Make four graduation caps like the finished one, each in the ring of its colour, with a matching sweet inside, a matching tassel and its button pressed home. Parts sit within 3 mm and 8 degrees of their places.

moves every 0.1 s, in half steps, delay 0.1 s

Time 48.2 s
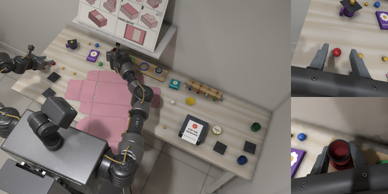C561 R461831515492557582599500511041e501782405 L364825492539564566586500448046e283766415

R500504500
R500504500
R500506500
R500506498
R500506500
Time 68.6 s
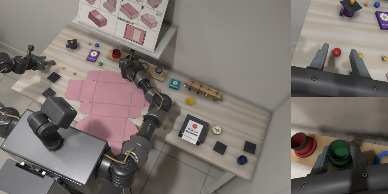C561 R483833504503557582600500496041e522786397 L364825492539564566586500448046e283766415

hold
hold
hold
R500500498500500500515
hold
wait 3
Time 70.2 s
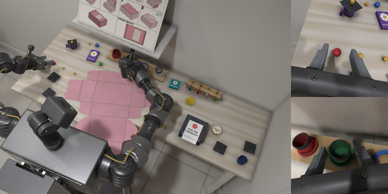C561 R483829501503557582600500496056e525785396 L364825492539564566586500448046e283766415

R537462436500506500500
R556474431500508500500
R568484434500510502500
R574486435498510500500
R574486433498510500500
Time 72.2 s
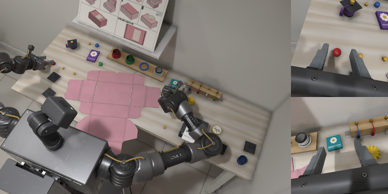C561 R551813439534557575591500458061e572777343 L364825492540564566586500448046e283766415

R580486444500516500500
R580486444500516500503
R580492442498516500500
R580494442500516500497
R581494440500516500500
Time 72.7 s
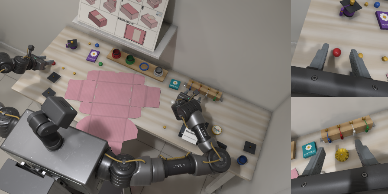C561 R573810423545558568584500445064e577772322 L364825492540564566586500448046e283766415

R577496437500516500500
R576496435500516500500
R574498433500518500500
R570500432500516500500
R566504431500516500500
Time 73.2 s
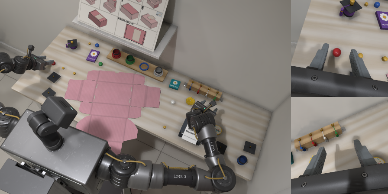C561 R593809407554558561575501433061e577768304 L364825492540564566586500448046e283766415

R563506429500516500505
R557506425500516500500
R556506421500516500500
R556508421500516500497
R556512419500516500500
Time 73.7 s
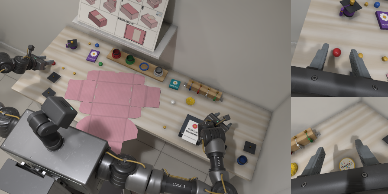C561 R607810390561558554566500425066e575763290 L364825492540564566586500448046e283766415

R555516417500516500500
R551518414500516500500e478478443
R547520413500516500500
R543524417500514500500
R541530416498514500500
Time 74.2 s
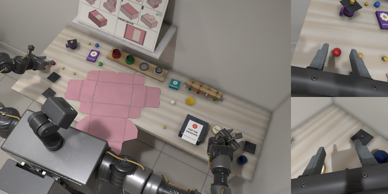C561 R620814369568558545554501416063e570757275 L364825492539564566586500448046e283766415

R534538419498514500504
R523542431500512500500
R517540442500508498500
R508532459500506498497
R501520474
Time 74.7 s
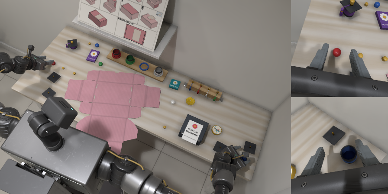C561 R628823350573558537545500411067e566752268 L364825492539564566586500448046e283766415

R498510487
hold
hold
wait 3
R500502502
R502506502
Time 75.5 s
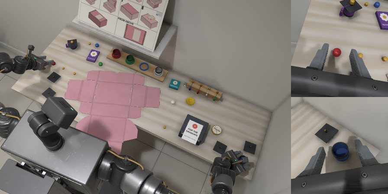C561 R628826346574557536544500410064e565751267 L364825492539564566586500448046e283766415

R504510503500500502503
R504512503
R504512503
R502512500500500498496
R502510500500500498495
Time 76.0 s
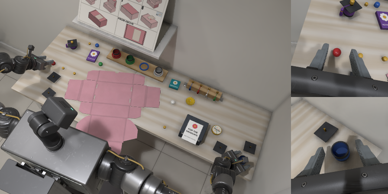C561 R629829347573558536544500410067e566752269 L364825492539564566586500448046e283766415

R504510503500500500500
R503510505
R503512505
R504512503
R504510503
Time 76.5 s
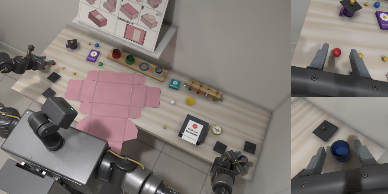C561 R630832348573558536544500410062e567754270 L364825492539564566586500448046e283766415

R504510503
R504510503
R504510503
R506510503
R504512501500500500503
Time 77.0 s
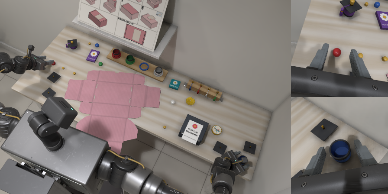C561 R631834348573558536544500410062e568755272 L364825492539564566586500448046e283766415

R504512501
R504510503500500500497
hold
hold
hold
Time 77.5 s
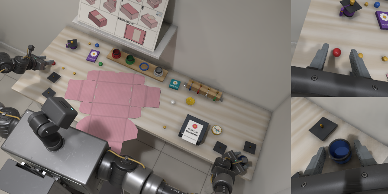C561 R632837349573558536544500410060e569756273 L364825492539564566586500448046e283766415

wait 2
R500500500500500500494
hold
R500500500500500500494
R500500500500500500494
R500500500500500500494
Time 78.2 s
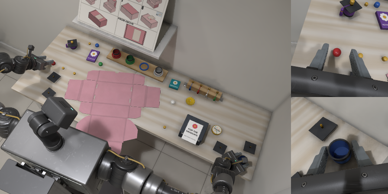C561 R632837349573558536544500410048e569756273 L364825492539564566586500448046e283766415

R500500500500500500494
R500500500500500500494
R500500500500500500494
hold
hold
R500500500500500500494
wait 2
R500490500
R500478500
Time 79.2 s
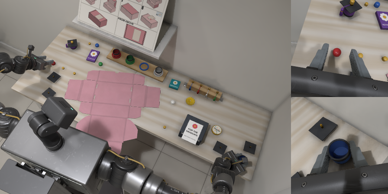C561 R632837349573558536544500410041e569756273 L364825492539564566586500448046e283766415

R500456500
R500438502e486486475
R493424513500498500500
R488422528500494500500
R476440552500490500500
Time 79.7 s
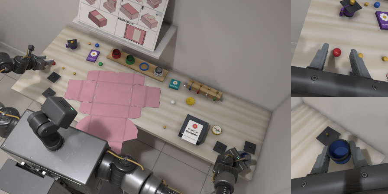C561 R631825350573557536544500410041e566753269 L364825492539564566586500448046e283766415

R466454571500486500500
R458470582500484500500
R456476583500484500500
R453480585500484500500
R449482584500484500500
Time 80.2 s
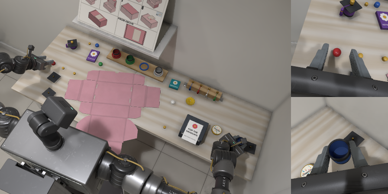C561 R622813369568557545555500417041e570757276 L364825492539564566586500448046e283766415

R445486585500484500500
R445490583502484500500
R441492582502484500500
R440494580500486500500
R438494578500486500500
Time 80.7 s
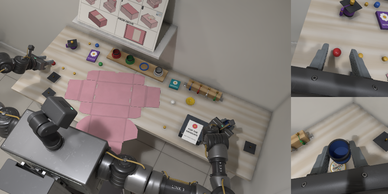C561 R607810390561557555567501425041e575764291 L364825492539564566586500448046e283766415

R438494578500486500500
R435496575500484500500
R431496574500484500500e508514575
R427498572500484500500
R425500571500484500500
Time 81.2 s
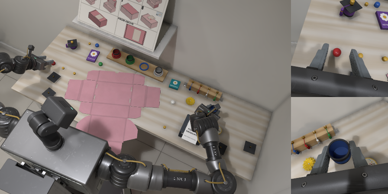C561 R593809408554557562575500434041e578769306 L364825492539564566586500448046e283766415

R422504566500484500500
R421506562500484500500
R421508562500484500500
R420510564500484500500
R420510564500484500500
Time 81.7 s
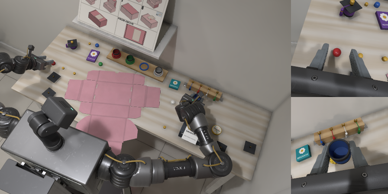C561 R573810425545557569584500445041e577773325 L364825492539564566586500448046e283766415

R421510562500484500500
R419510560500484500500
R422512556500484500500
R424514557500484500500
R426514557500484500500
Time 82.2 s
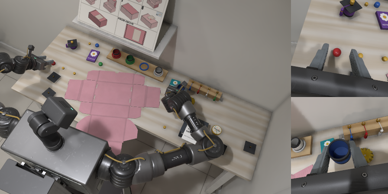C561 R551813442534557575591500459041e570778347 L364825492539564566586500448046e283766415

R424512559502486500500e470512561
R420512558502486500500e466510563
R420510558500486500500e462512562
R419512560500486500500e458516561
R420514558500488500500
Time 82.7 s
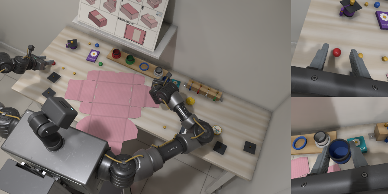C561 R531816458524557578596500471041e562781364 L364825492539564566586500448046e283766415

R416516555500488500500
R416514553502488500500
R421514552502488500500
R428514547500490500500
R439514539500492502500
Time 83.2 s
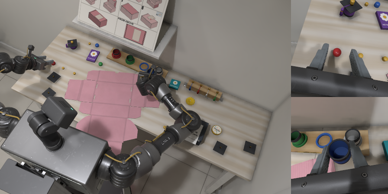C561 R512820471517557580598500480041e552785375 L364825492539564566586500448046e283766415

R456510528500494502500
R474506517
R488500508
hold
hold
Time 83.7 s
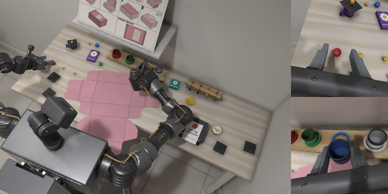C561 R502822478513558581599500484041e545786382 L364825492539564566586500448046e283766415

hold
R503502505
R504504509500500498500
R503506517
R504508523
R504510531
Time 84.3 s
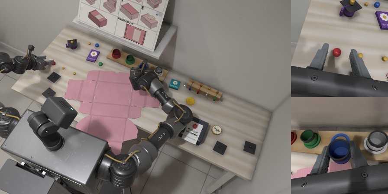C561 R503823480513557581599500484041e544786383 L364825492539564566586500448046e283766415

R505514536502498500500
R507516536
R508516534
R506516530
R503518525
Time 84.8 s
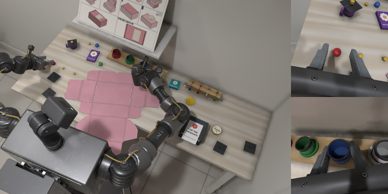C561 R504827488513557581599500484041e542786385 L364825492539564566586500448046e283766415

R503514517
R502510509
hold
hold
hold
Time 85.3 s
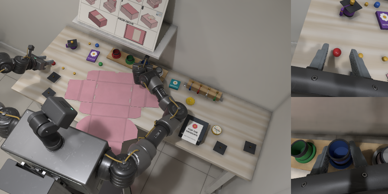C561 R505830492513557581599500485041e539787386 L364825492539564566586500448046e283766415

R500500500
R498500500
R498502500
R496502499
R498504500
R498504500
R500506500
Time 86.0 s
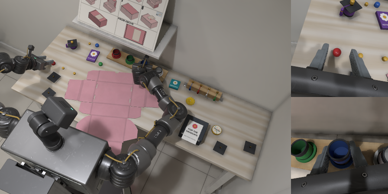C561 R504830492513557581599500485041e539788386 L364825492539564566586500448046e283766415

R502506500
R502506500
R502506500
R500506500
R500508500
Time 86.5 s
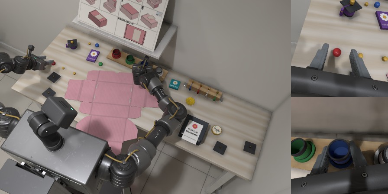C561 R505832493513557581599500485041e539788386 L364825492539564566586500448046e283766415

R500508500
R500506500
R500500500
hold
hold
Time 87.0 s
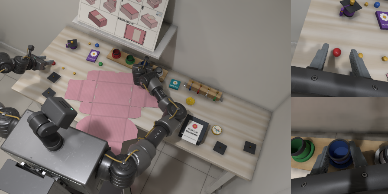C561 R505833493513557581599500485041e539788386 L364825492539564566586500448046e283766415

hold
hold
hold
R500500500500500500515
hold
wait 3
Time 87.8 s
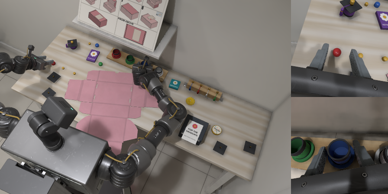C561 R505833493513557581599500485056e539788386 L364825492539564566586500448046e283766415

hold
R499492496
R498482489
R496464479
R499454465
R508454449498502502500
R519466434498504502503
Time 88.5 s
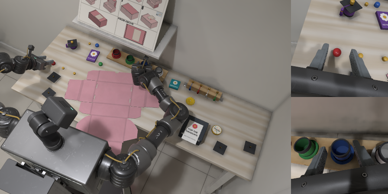C561 R504826487513557581599500485056e543786384 L364825492540564566586500448046e283766415

R534476427496506501500
R545484427494508501500
R552486429494508501494
R554490429494510501500
R558492432494510501495
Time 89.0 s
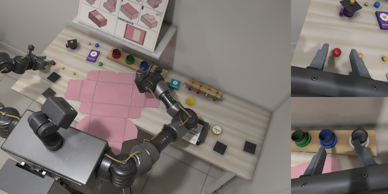C561 R514820469516560578598500479053e553784374 L364825492540564566586500448046e283766415

R558494432492510500497e539468465
R558496430491512502500e542448463
R559500428491514502500e542436461
R557506427491514502500e539438459
R557512427491514502497e533442457
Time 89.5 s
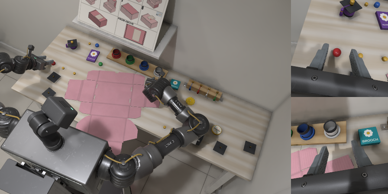C561 R526819453522564574596501471050e561776366 L364825492540564566586500448046e283766415

R556520429491516502500e526448460
R556524431491518502500e524452462
R552526439493520503500e518456469
R542526449493516503500e513464476
R531524463496512501500e507476485
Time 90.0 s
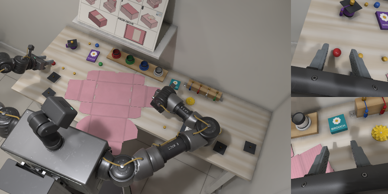C561 R541825434532569565590501456047e569762354 L364825492539564566586500448046e283766415

R518514479498508502503e505484493
R508506489
R503502496498502500495
hold
hold
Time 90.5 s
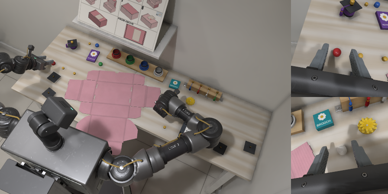C561 R545827430534571562587500451045e569760354 L364825492539564566586500448046e283766415

hold
hold
hold
hold
R502502502
R504506503500500500503
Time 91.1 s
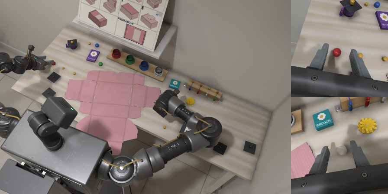C561 R545827430535571562587500451045e569760354 L364825492539564566586500448046e283766415

R504510503
R504510503
R504510503
R504510503500500500495
R504512503
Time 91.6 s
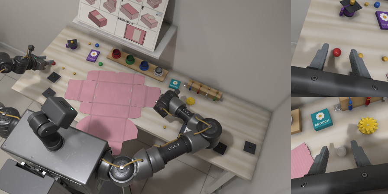C561 R546830431535571562587500451048e570761353 L364825492539564566586500448046e283766415

R503512505
R503512505
R501512504
R502512502
R504510503
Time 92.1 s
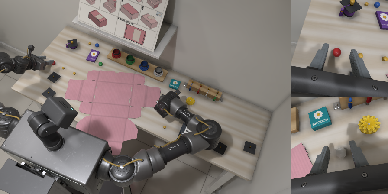C561 R546833432535571562587500451043e570764353 L364825492539564566586500448046e283766415

R504510503500498500503
R502510502
R500512500500500500496
R500512502
R502512502500500500496
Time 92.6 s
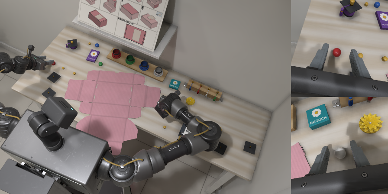C561 R547836433534571562587500451042e570766352 L364825492539564566586500448046e283766415

R502510502
R500512500
R500512500
R500510500
R500506500500500500503
